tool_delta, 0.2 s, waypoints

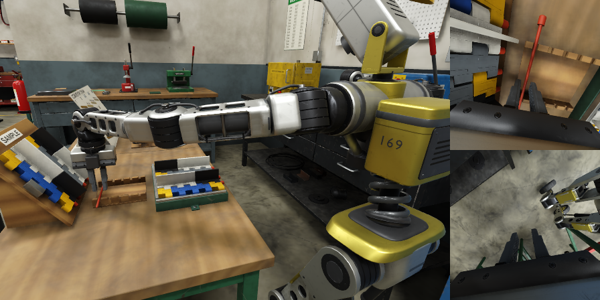R 465 259 940, 0 100 0, 2 0 -100, 28. L -376 368 673, 0 100 0, 95 0 31, 18. Base. Camera 412, 1 34 94, 100 -2 0

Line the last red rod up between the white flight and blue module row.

L500500501 B500500500
